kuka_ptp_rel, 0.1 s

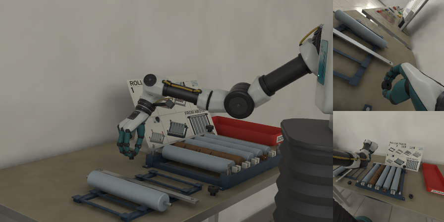R joints 45 18 54 45 -81 -59, 604 -310 65, -1 1 -100, 65 76 0, 22, tips 14 30 124, 25 66 125, 7 68 125, -10 43 56, -22 41 51. Torso joints 430. Base. Camera 327 1306 532, 10 -98 -19, -99 -11 5

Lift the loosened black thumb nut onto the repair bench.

PTP_REL {A1 0.21, A2 -0.19, A3 -1.70, A4 0.03, A5 1.12, A6 -1.02}
GRIP(7.1)
SET_thumb({thumb_x 1.6, thumb_y -0.1, thumb_z 0.1})
